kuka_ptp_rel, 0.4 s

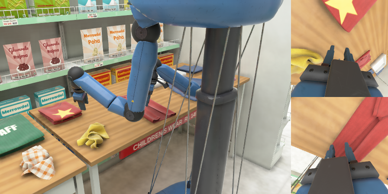R joints -52 -1 125 -1 -113 5, 307 63 889, 14 15 -98, 72 -69 0, 34. L joints 37 4 120 25 -112 23, 440 373 908, 37 -22 -90, 65 -63 42, 34. Torso joints 656. Base. Camera -712 757 1454, 76 -51 -40, -56 -83 -1

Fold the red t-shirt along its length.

R: PTP_REL {A1 0.25, A2 -0.12, A3 0.11, A4 0.14, A5 0.06, A6 -0.17}
L: PTP_REL {A1 -0.25, A2 -0.02, A3 0.11, A4 -0.14, A5 0.01, A6 0.18}
SET_base({forward 1.3, left -3.1, turn_left 0.88})
